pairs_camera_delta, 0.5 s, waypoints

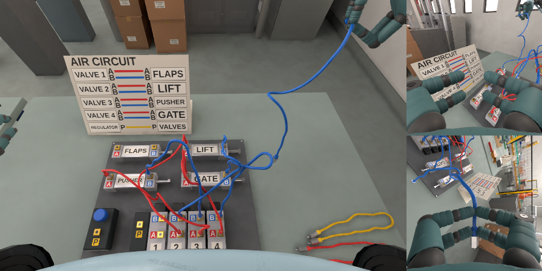R 277 -217 380, -80 24 56, -52 -74 -43, 0, tips 19 -7 109, 19 8 109, -19 10 107, -19 -10 108. L -400 -42 400, 71 -45 54, 68 61 -40, 26, tips 19 21 109, 19 -21 109, -19 -21 109, -19 21 109. Base. Head 0 57. Camera 1478, 0 -54 -84

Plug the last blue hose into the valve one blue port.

R: position x=-34 y=-78 z=-119 rotation rx=-20.1 ry=-3.5 rz=+29.3 thumb thumb_x=+0 thumb_y=+9 thumb_z=-8 index index_x=+0 index_y=-14 index_z=-11 middle middle_x=+0 middle_y=-12 middle_z=-9 ring ring_x=+0 ring_y=+12 ring_z=-9 | L: position x=+0 y=+0 z=+0 grip=+1 thumb thumb_x=+0 thumb_y=+1 thumb_z=+0 index index_x=+0 index_y=-1 index_z=+0 middle middle_x=+0 middle_y=+0 middle_z=+0 ring ring_x=+0 ring_y=+0 ring_z=+0 | base forward=+0 left=+0 turn_left=+0.0 | head pan=-0.1 tilt=-0.1
